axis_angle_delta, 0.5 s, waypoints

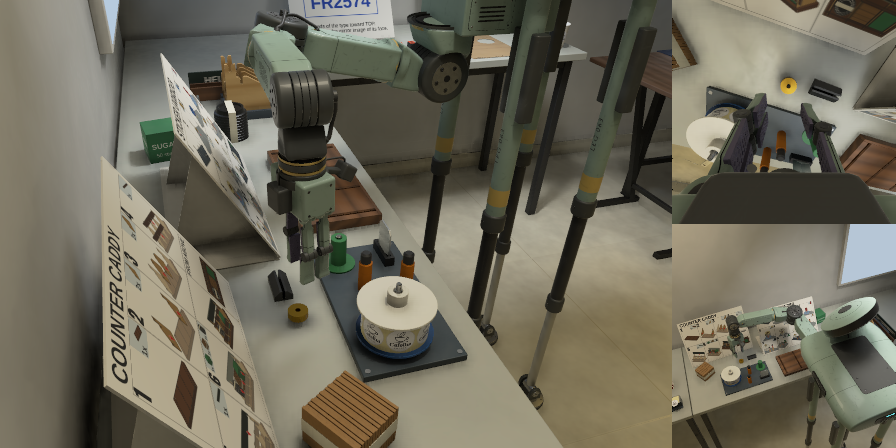R 607 423 117, 0 1 -100, 34 -94 0, 43. Base. Camera 748 1069 612, -23 -80 -55, -96 27 2

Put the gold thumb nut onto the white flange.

position: 0.9 -0.6 -9.1
base: 0.0 0.0 0.0
